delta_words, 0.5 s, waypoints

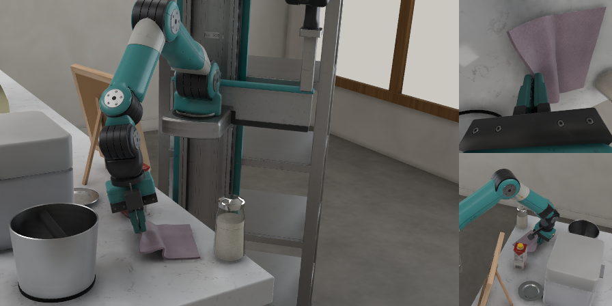R -165 554 1145, 19 98 6, 94 -20 26, 3. Camera 1524, 2 32 95, 100 -5 0

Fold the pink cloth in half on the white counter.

R left 26 down 29 near 8 tipnear 1 cw 1 tipleft 3 open 14
